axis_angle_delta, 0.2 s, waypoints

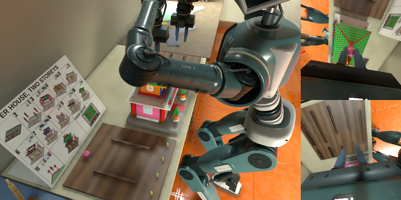R 402 -189 200, 0 0 -100, -98 -20 0, 30. L 372 162 287, 0 0 -100, 98 21 0, 22. Base. Camera -12 853 749, 38 -66 -65, -87 -49 0

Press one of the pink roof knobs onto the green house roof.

right position: 0.0 0.0 0.0
left position: 0.0 0.0 0.1; gripper: 0.0
base: 0.0 0.0 0.0
